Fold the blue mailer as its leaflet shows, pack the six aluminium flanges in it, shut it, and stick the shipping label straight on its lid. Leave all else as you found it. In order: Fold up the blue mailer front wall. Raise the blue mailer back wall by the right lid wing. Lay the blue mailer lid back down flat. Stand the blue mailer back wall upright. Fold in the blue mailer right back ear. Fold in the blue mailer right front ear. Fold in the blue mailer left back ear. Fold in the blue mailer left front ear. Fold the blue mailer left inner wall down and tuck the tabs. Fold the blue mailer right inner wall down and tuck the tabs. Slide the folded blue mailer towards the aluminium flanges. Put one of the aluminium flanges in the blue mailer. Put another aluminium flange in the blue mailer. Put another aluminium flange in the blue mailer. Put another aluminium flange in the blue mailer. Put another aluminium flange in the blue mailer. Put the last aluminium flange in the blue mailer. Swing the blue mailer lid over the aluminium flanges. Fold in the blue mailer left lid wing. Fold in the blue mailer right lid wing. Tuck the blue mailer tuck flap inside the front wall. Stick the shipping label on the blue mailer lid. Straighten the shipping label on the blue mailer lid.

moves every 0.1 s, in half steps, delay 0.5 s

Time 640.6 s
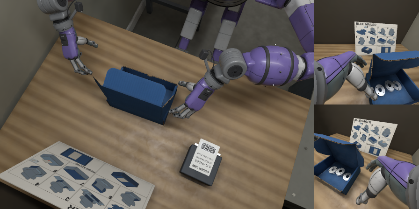C572 R443704361548588500477512403090t515494624i524599625m506600625r490540566e443675455 L520700321446580526530490595090t515506625i521401625m504401625r488401622e629666337

R500500498
hold
hold
L502500500
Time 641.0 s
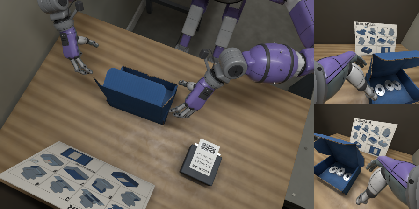C572 R444704361548588500477512403090t515494624i524599625m506600625r490540566e445677454 L521700321446580526530490595090t515506625i521401625m504401625r488401622e629666341

hold
hold
hold
hold
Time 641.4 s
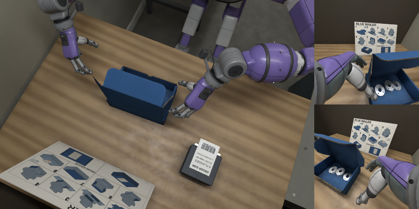C572 R444704361547588500477512403090t515494624i524599625m506600625r490540566e446677454 L520700321446580526530490595090t515506625i521401625m504401625r488401622e629666341

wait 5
Re504518494
Re506532488
Re508536484
Re510538482
Re510538480
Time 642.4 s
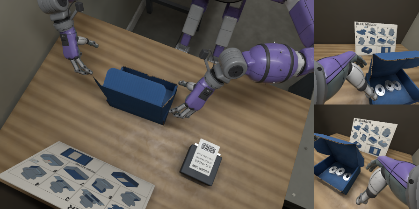C572 R444704361547588500477512403090t515494624i524599625m506600625r490540566e446677454 L521700321446580525530490595090t515506625i521401625m504401625r488401622e629666341

Re512538476
Re514536476
hold
hold
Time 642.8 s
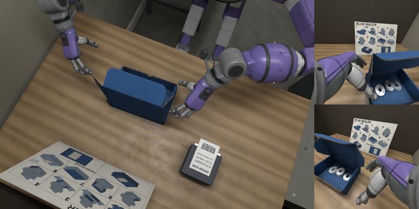C572 R444704361547588500477512403090t515494624i524599625m506600625r490540566e447684451 L521700321446580525530490595090t515506625i521401625m504401625r488401622e629666342

hold
R498498494500502498500
R496498486498504498500 L500500502
R494496480498508496500 L500502504
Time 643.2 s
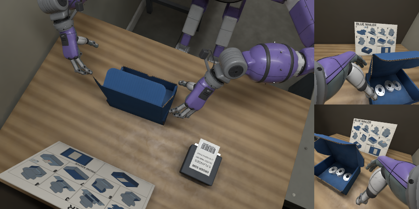C572 R444704361548588500477512403090t515494624i524599625m506600625r490540566e449690447 L521700321446580525530490595090t515506625i521401625m504401625r488401622e629666341

R492496476498510494500 L500502504
R494494476496512494500 L500502504
R494494478496512494500 L500500506
R498496480496510494500 L502500506
R502496482496512492500 L500500506
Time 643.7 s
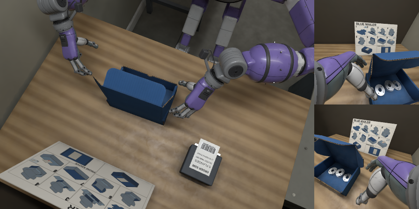C572 R443704360548588499476512404090t515494624i524599625m506600625r490540566e450691446 L521700321446580525530490595090t515506625i521401625m504401625r488401622e629666342

R504496486496512494500 L500502506
R506496490498510494500 L500500506
R518496488498508494500 L500502506
R528496486496508496500 L500502504
